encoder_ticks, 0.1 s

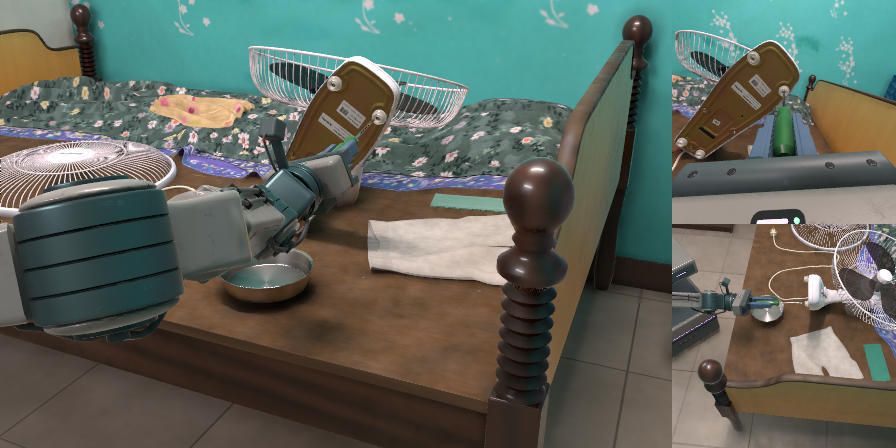R joints 35 74 73 105 -38 -32 125, 712 259 710, 70 70 10, 65 -69 32, 20. Torso joints 157. Camera 390 -649 1007, 30 87 -39, 94 -33 -2
2448,2888,2877,3240,1611,1680,3466,20,157

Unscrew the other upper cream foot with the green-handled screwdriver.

2476,2997,2977,3233,1679,1769,3632,0,157
